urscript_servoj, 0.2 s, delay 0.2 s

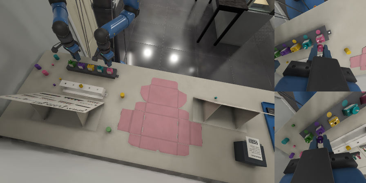R joints -32 -13 116 0 -104 -124, 312 -73 140, -1 -1 -100, 42 91 -1, 22. L joints -17 -18 120 0 -103 166, 310 143 140, -1 0 -100, 52 85 -1, 21. Torso joints 845. Base. Camera 813 396 827, -44 -3 -90, -18 98 6
servoj([-0.5528, -0.2204, 2.0228, -0.0023, -1.8121, -2.1603]) # right
rq_move(197) # right
servoj([-0.3000, -0.3122, 2.0971, 0.0068, -1.7903, 2.8917]) # left
rq_move(197) # left
set_torso([0.845])
set_base([0.000, 0.000, 0.0000])

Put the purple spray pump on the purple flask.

servoj([-0.5526, -0.2269, 1.9007, -0.0022, -1.6816, -2.1599]) # right
rq_move(222) # right
servoj([-0.2987, -0.3180, 1.9736, 0.0068, -1.6588, 2.8897]) # left
rq_move(222) # left
set_base([0.000, 0.000, 0.0003])
